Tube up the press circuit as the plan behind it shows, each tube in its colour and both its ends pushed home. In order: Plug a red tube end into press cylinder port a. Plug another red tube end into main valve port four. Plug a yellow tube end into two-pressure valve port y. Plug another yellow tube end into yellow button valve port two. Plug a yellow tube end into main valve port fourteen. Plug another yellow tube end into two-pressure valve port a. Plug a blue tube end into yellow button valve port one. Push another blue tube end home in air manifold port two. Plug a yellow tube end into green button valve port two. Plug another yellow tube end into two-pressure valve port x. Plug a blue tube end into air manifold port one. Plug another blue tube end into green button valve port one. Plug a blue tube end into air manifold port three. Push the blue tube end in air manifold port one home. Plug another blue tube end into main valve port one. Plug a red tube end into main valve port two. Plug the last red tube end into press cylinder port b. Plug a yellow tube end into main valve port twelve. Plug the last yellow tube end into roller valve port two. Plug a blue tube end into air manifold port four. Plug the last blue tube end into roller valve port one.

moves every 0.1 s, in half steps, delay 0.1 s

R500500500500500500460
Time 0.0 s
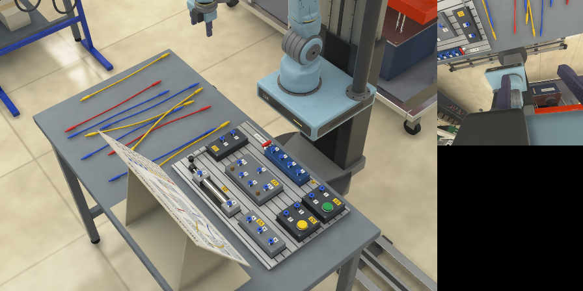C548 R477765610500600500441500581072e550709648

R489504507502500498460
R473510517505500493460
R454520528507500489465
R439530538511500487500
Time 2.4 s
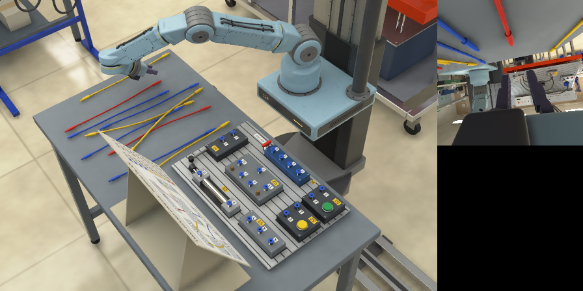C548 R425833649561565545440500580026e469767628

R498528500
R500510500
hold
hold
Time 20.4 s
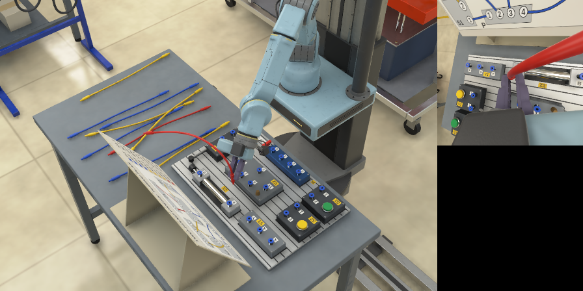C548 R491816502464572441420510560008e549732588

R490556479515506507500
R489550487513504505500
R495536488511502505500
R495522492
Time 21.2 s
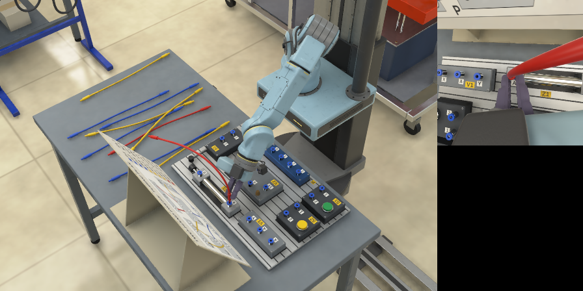C548 R489827498459576450422500563008e556744575

hold
hold
hold
hold
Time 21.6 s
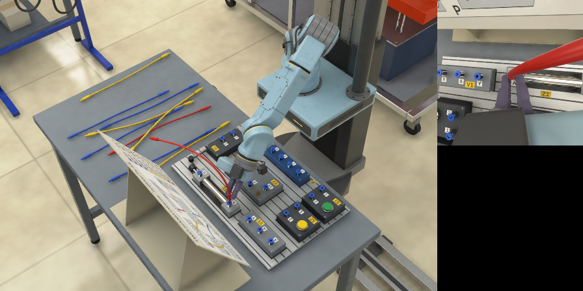C548 R489827498459576450422500563008e556744575

hold
hold
hold
hold
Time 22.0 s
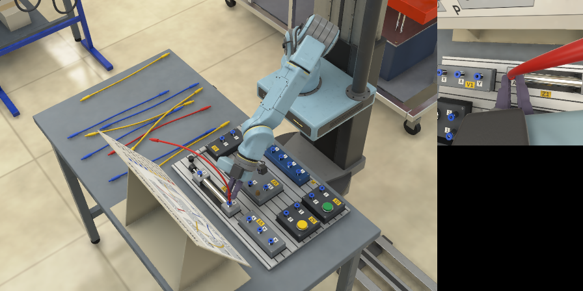C548 R489827498459576450422500563008e556744575

hold
hold
hold
hold
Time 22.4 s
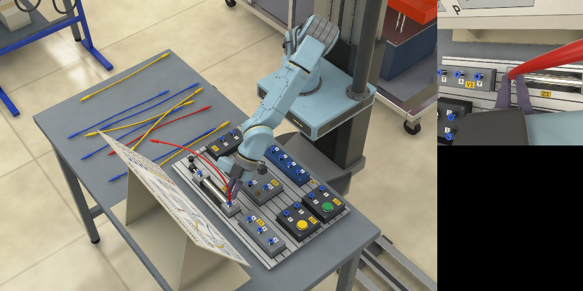C548 R489827498459576450422500563008e556744575

hold
hold
hold
hold
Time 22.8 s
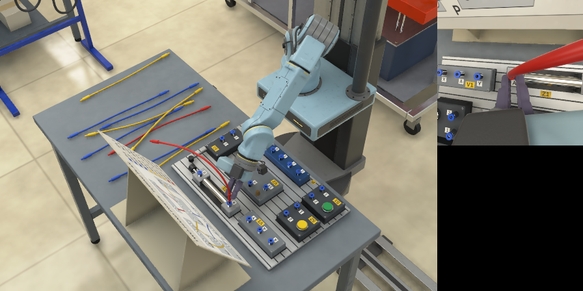C548 R489827498459576450422500563008e556744575

hold
hold
hold
hold
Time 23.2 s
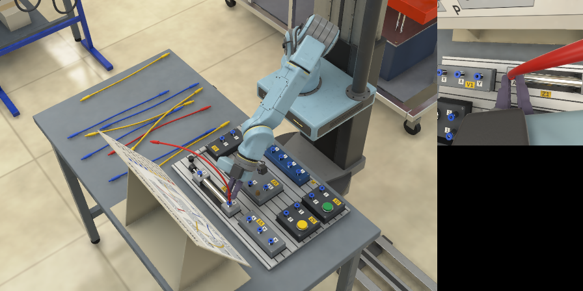C548 R489827498459576450422500563008e556744575

hold
hold
hold
hold
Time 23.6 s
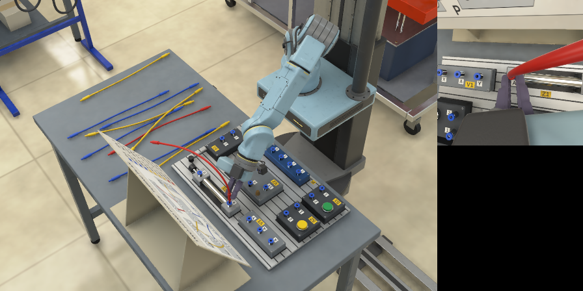C548 R489827498459576450422500563008e556744575

hold
R498502500
R498504500
R496506500
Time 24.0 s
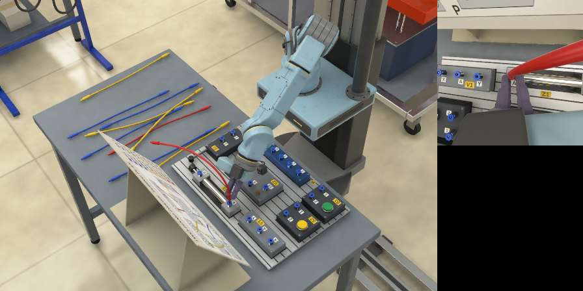C548 R489827498459576450422500563008e556744575

hold
R498502500
hold
hold
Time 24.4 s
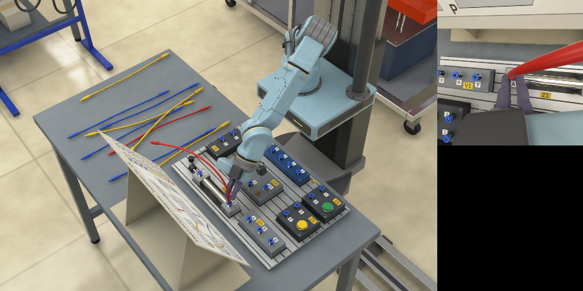C548 R489828498459576450422500563008e555744575

hold
hold
hold
hold
hold
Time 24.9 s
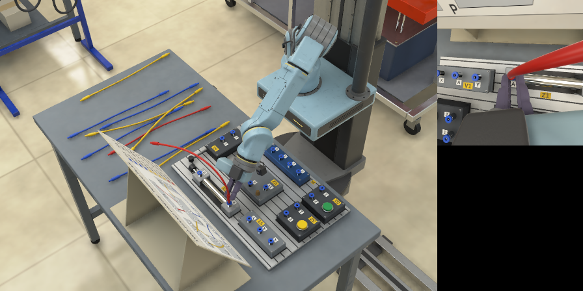C548 R489828498459576450422500563008e555744575

R502500500
hold
hold
hold
hold
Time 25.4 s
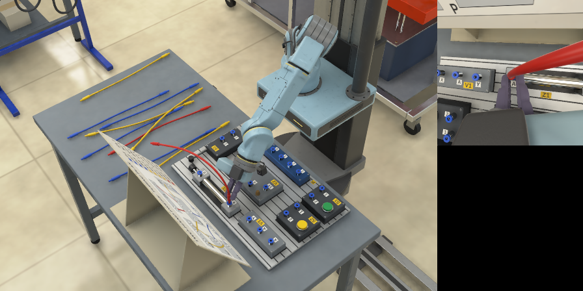C548 R489828498459576450422500563008e555744575

R500504500
R500508500
R500510502
R500510500
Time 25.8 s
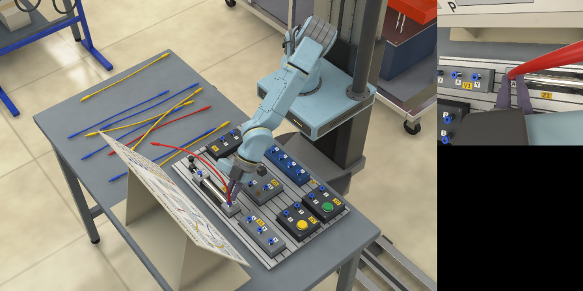C548 R489829498459576449422500563008e555745575

R500512500
R500512500
hold
hold
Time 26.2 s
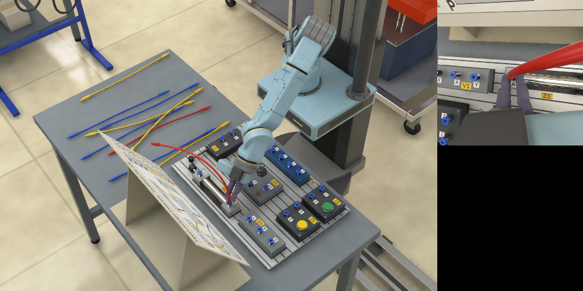C548 R489830498459576449422500563008e554744575

hold
hold
hold
hold
hold
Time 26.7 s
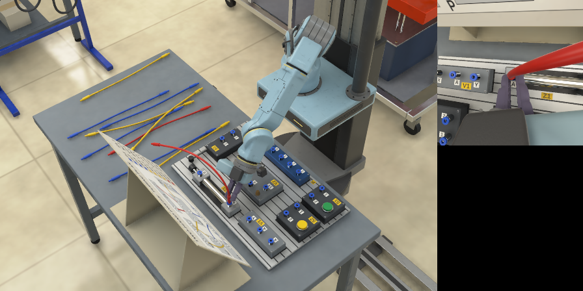C548 R489830498459576449422500563008e554744575

R500512500
hold
R500514500
hold
R498514500
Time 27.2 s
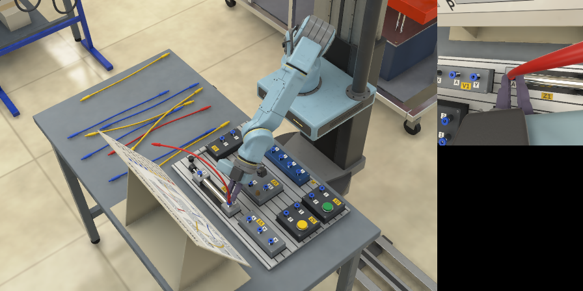C548 R489830498459575449422500563008e554744575

hold
hold
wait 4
R500516500
R500518498
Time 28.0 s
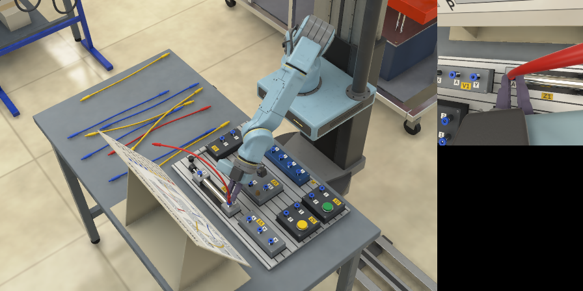C548 R489830498459575449422500563008e553744575

R498520498
hold
hold
hold
R500520500
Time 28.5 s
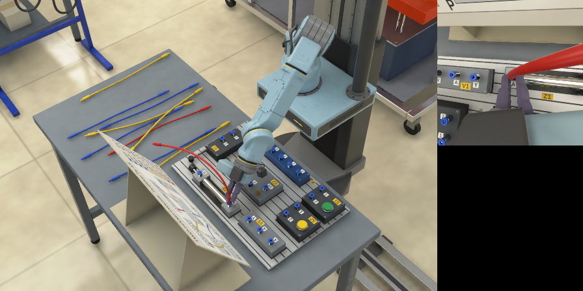C548 R489830498459575449422500563008e553744575

R500522500
R500524500
R500522500
hold
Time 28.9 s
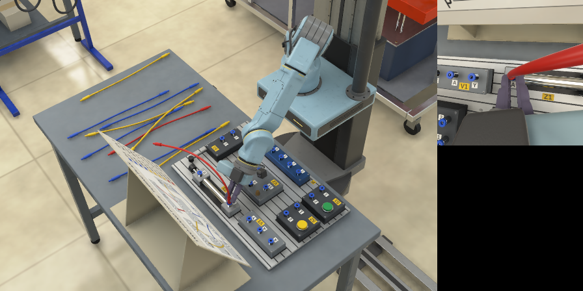C548 R489831498458575449422500563008e552745575

hold
hold
hold
hold
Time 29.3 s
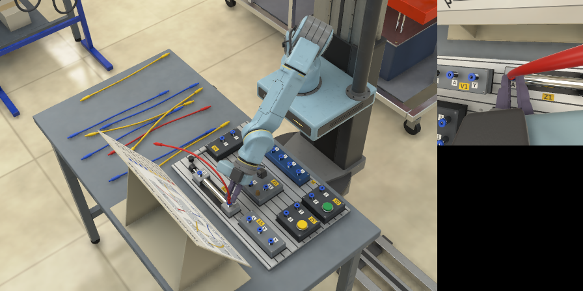C548 R489831498458575449422500563008e552745575

hold
hold
hold
hold
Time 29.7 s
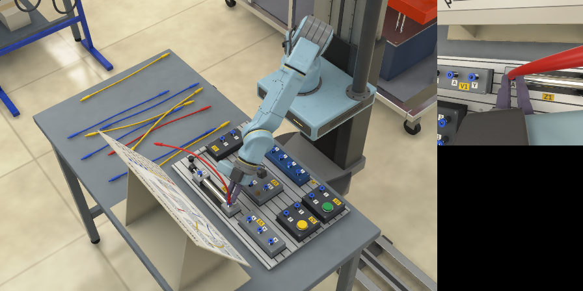C548 R489831498458575449422500563008e552745575

hold
hold
hold
hold
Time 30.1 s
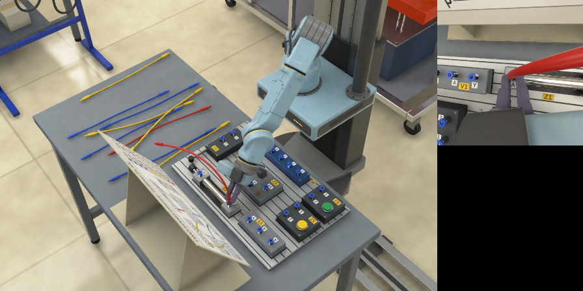C548 R489831498458575449422500563008e552745575

hold
hold
hold
hold
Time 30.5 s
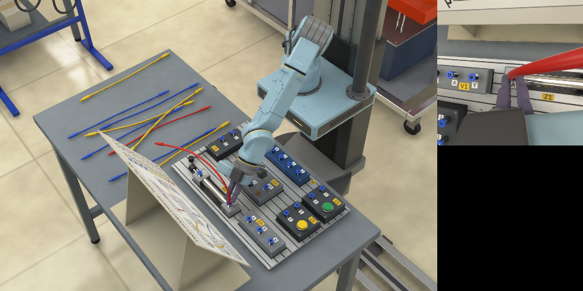C548 R489831498458575449422500563008e552745575

hold
hold
hold
hold
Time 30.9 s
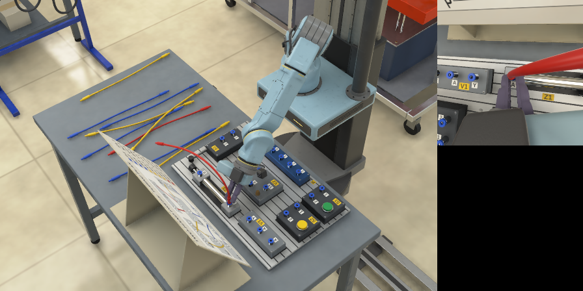C548 R489831498458575449422500563008e552745575

R500512500
R500506500
R500500500
R500494500
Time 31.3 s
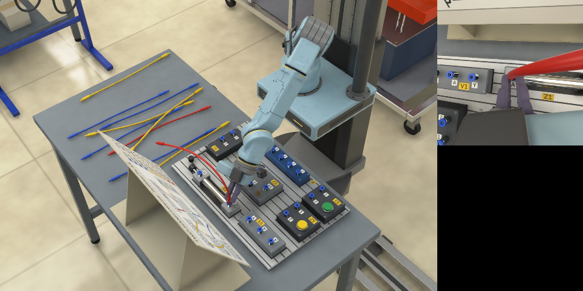C548 R489831498459576449422500563008e553745575

hold
hold
R500494500500502500519
hold
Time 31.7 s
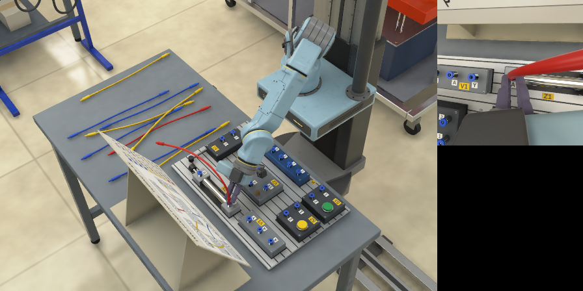C548 R489831498460577450422500563008e554745574

R500494502
hold
R502500502
R513486509502498500500
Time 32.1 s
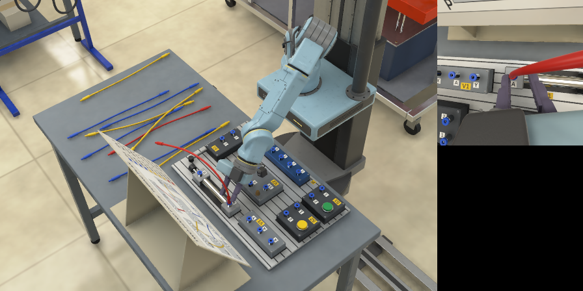C548 R489830498459576450423500563028e555745574

R524468518504494500500
R527446528506490497500
R517436535510486495500e520460540
R504438538515480493500
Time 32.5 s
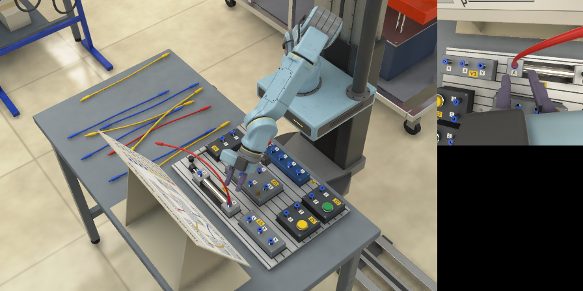C548 R494819504464579451418499557028e560737581

R491448537517476492500
R478454540517474492500
R474460545517474490500
R472464545519474490500
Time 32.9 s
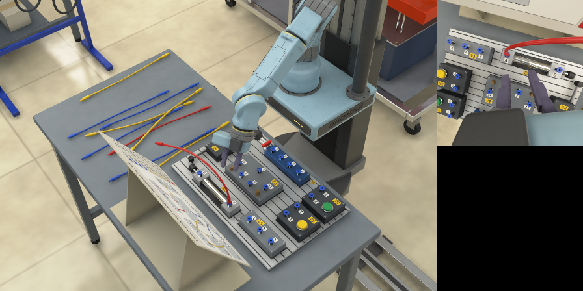C548 R490809513478587456409498541028e553731589

R470468545519474492500
R468476545518476494500
R468478547518476494500
R472484541520474498500
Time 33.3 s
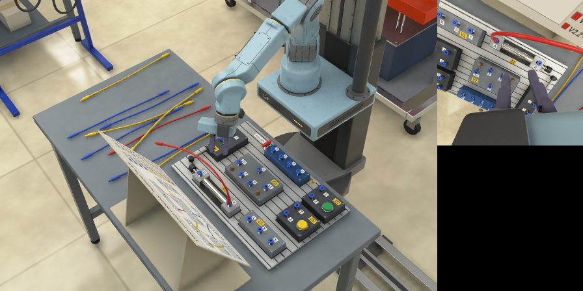C548 R484803523490594466402498522028e545728594

R473490535520474500500e480506496
R473492533520476504500
R473492529521478506500
R472492525519478508500
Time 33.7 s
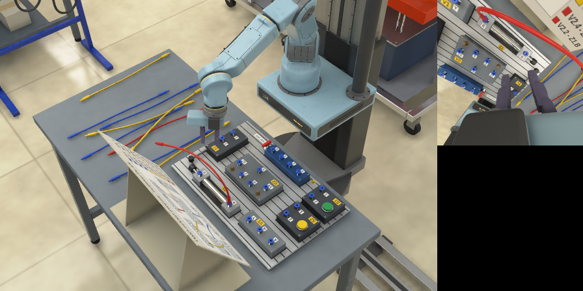C548 R479801530493597478400494505028e542729594

R468494523521476510500
R468494521521476510500
R466494519519478510500
R463494517519478510500
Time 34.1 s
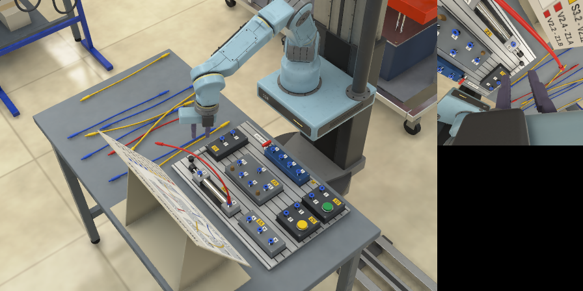C548 R472799535489599492402488485028e538731592

R463494517519478510500
R461496516519476512500
R461496514519478512500
R459496514519478510500
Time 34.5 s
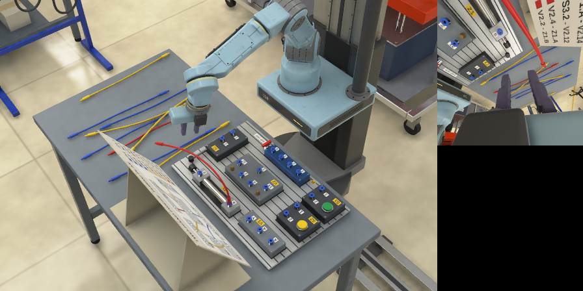C548 R463798539481598503407483466028e535733590

R459498514519478510500
R459496514519476510500
R457498516521476510500
R450502521521478510500
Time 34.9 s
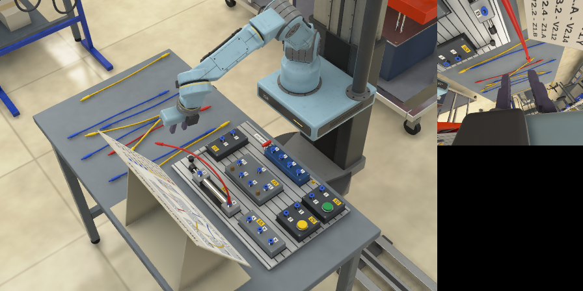C548 R454797542472595513416483448028e531737587

R446506519517478510500
R449530517513484509500e482522484
R459554512509492505500
R470552505504496502500
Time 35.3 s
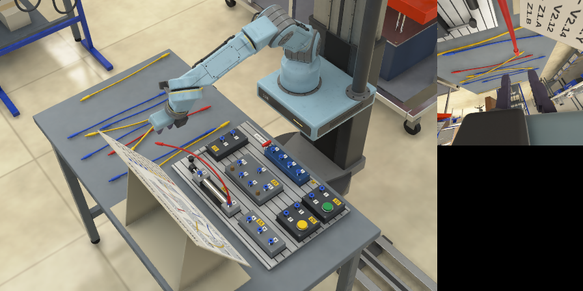C548 R443802546463591520425485435028e527741585

R478536504500498502500
R490518501
hold
hold
